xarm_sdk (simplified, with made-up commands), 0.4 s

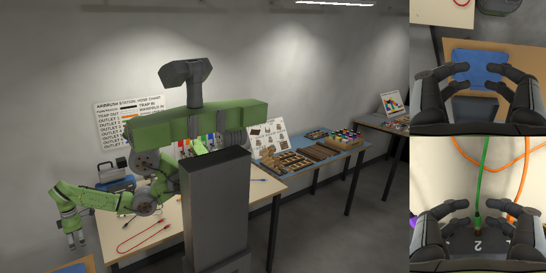R 603 -273 45, 0 0 -100, 0 100 0, 26, tips 18 -21 131, 18 21 130, -18 21 131, -18 -21 131. L 183 500 193, 0 0 -100, -100 -7 0, 26, tips 18 21 131, 18 -21 131, -18 -21 130, -18 21 131. Base. Camera -753 381 982, 81 -43 -39, -48 -88 -3
right.set_servo_cartesian([602.7, -272.6, 44.8, -180.0, 0.0, -179.9])
right.set_gripper_position(173)
right.move_thumb(18.4, -20.7, 130.6)
right.move_index(18.4, 21.0, 130.4)
right.move_middle(-18.4, 20.9, 130.8)
right.move_ring(-18.4, -20.7, 130.6)
left.set_servo_cartesian([183.1, 500.1, 192.6, -180.0, 0.2, -85.9])
left.set_gripper_position(173)
left.move_thumb(18.3, 20.9, 130.5)
left.move_index(18.4, -20.7, 130.5)
left.move_middle(-18.4, -20.7, 130.4)
left.move_ring(-18.4, 20.8, 130.5)
base.move(0.0, 0.0, 0.0)

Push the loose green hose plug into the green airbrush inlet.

right.set_servo_cartesian([603.3, -272.5, 48.2, -180.0, 0.0, -179.9])
right.set_gripper_position(172)
right.move_thumb(18.4, -20.6, 130.6)
right.move_index(18.4, 20.5, 130.1)
right.move_middle(-18.4, 20.9, 131.0)
right.move_ring(-18.4, -20.9, 130.7)
left.set_servo_cartesian([182.9, 500.1, 192.6, -179.9, 0.2, -85.9])
left.move_thumb(18.3, 21.7, 131.0)
left.move_index(18.4, -21.4, 131.2)
left.move_middle(-18.4, -21.0, 130.2)
left.move_ring(-18.4, 21.0, 130.4)
base.move(0.1, 0.0, 0.0)
